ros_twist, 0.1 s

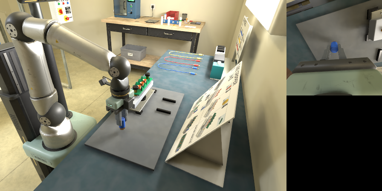R 391 29 70, 0 0 -100, 16 99 0, 23. Camera 662 -438 529, -31 78 -54, 92 38 2

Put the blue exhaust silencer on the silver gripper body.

twist: {linear: {x: -0.010, y: 0.036, z: 0.112}, angular: {x: 0.01, y: -0.02, z: 0.56}}
gripper: {position: 0.011}
